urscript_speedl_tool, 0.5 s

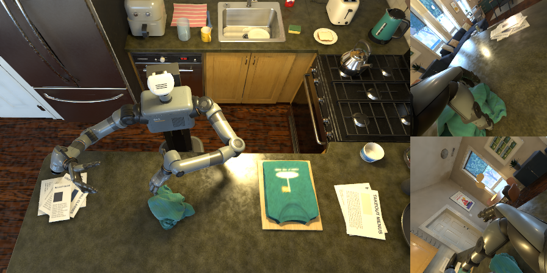R -495 1037 340, 100 -3 -2, -2 -1 -100, 96, tips 17 -13 122, 29 106 123, 6 107 125, -18 107 121. L -262 1318 392, -1 100 -2, 74 2 67, 88, tips 17 6 123, 28 -99 125, 6 -99 124, -17 -99 121. Base. Camera 1459, -1 89 46, 100 1 0

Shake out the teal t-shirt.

speedl(in_tool([0.000, 0.000, 0.000, 0.00, 0.00, 0.00]), a=5) # right
rq_move(0) # right
set_thumb([0.000, 0.000, 0.000]) # right
set_index([0.000, 0.000, 0.000]) # right
set_middle([0.000, 0.000, 0.000]) # right
set_ring([0.000, 0.000, 0.000]) # right
speedl(in_tool([0.014, -0.001, 0.160, -0.04, 0.00, 0.07]), a=5) # left
rq_move(21) # left
set_thumb([0.000, 0.000, 0.000]) # left
set_index([0.000, 0.000, 0.000]) # left
set_middle([0.000, 0.000, 0.000]) # left
set_ring([0.000, 0.000, 0.000]) # left
set_base([0.000, 0.000, 0.000])
